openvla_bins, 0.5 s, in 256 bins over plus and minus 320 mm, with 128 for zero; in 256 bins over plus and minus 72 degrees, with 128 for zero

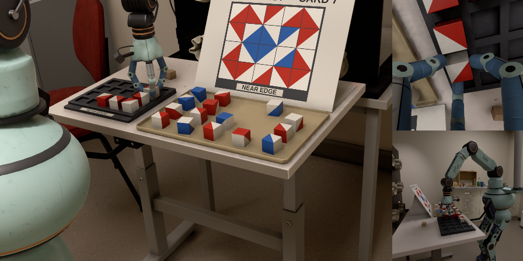R -126 -119 1477, 8 89 44, -22 -42 88, 35, tips 0 -25 146, 22 13 146, -22 13 147. Base. Camera 1312, -9 -89 -45

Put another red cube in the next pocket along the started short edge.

128 129 129 128 128 128 35 128 128 128 128 128 128 128 128 128 128 128 128
